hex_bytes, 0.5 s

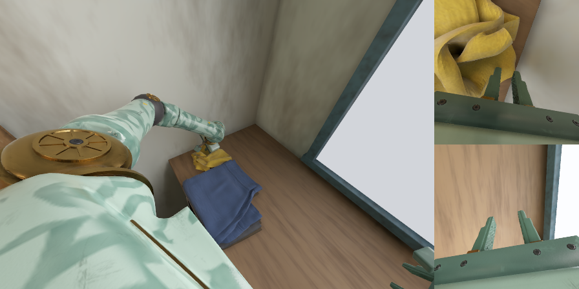R 396 439 37, 19 89 41, 67 -42 61, 40. L -63 617 603, -27 86 43, -49 -50 71, 20. Base. Head 48 45. Camera 1430, 0 71 71, 100 0 0

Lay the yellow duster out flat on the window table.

800800800800800800A2C7FF80582A800800800D14800800800800800
